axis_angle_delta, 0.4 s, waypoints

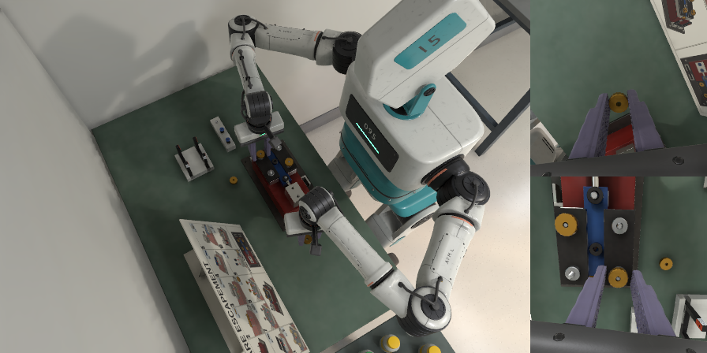R 359 -191 949, 0 0 -100, 99 -11 0, 34. L 379 116 978, 0 0 -100, 94 -34 0, 25. Base. Camera 632 372 2118, -19 -38 -91, -88 48 -1

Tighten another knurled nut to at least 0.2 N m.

right position: 0.0 0.0 0.0; rotation: 0.00 0.00 1.00 45.6
left position: 0.0 0.0 0.0; gripper: 0.0
base: 0.0 0.0 0.0
